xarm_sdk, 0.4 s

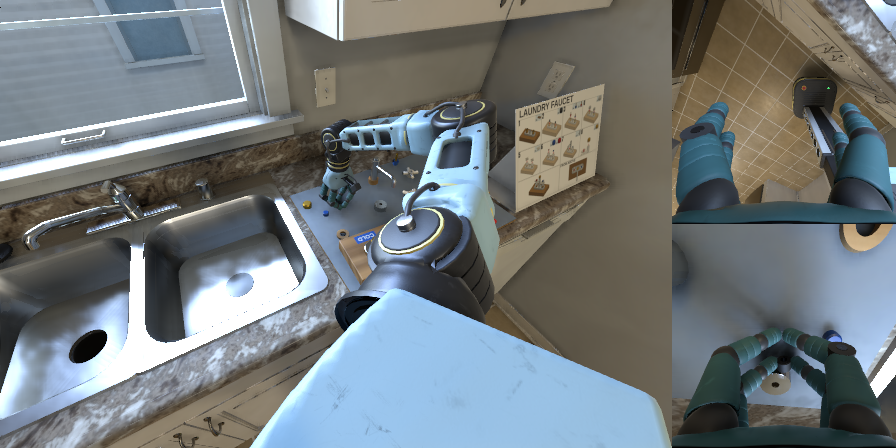R 352 -602 25, 0 0 -100, 46 89 0, 0, tips 19 -10 129, 19 6 127, -19 14 129, -19 -14 130. L 350 320 330, 0 0 -100, 0 -100 0, 112, tips 19 66 131, 19 -66 131, -19 -66 131, -19 66 131. Base. Head -63 47. Camera 88 -72 567, 31 -61 -73, -89 -45 0
right.set_servo_cartesian([351.7, -602.2, 25.5, -179.9, 0.3, 152.9])
right.set_gripper_position(0)
right.move_thumb(18.6, -10.0, 128.6)
right.move_index(18.6, 6.2, 127.1)
right.move_middle(-18.6, 14.0, 129.4)
right.move_ring(-18.6, -14.3, 129.6)
left.set_servo_cartesian([349.9, 320.3, 329.6, 180.0, 0.1, 0.0])
left.set_gripper_position(850)
left.move_thumb(18.6, 66.1, 131.0)
left.move_index(18.6, -66.2, 131.0)
left.move_middle(-18.6, -66.2, 131.0)
left.move_ring(-18.6, 66.1, 131.0)
base.move(0.0, 0.0, 0.0)
head.move(-62.9, 47.0)

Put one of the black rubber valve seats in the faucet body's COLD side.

right.set_servo_cartesian([351.2, -602.5, 36.7, -179.9, 0.3, 152.9])
right.move_thumb(18.6, -10.2, 128.5)
right.move_index(18.6, 5.5, 126.9)
right.move_middle(-18.6, 6.1, 126.6)
right.move_ring(-18.6, -6.2, 126.8)
left.set_servo_cartesian([350.1, 320.2, 329.6, 180.0, 0.1, 0.0])
base.move(0.1, 0.0, 0.0)
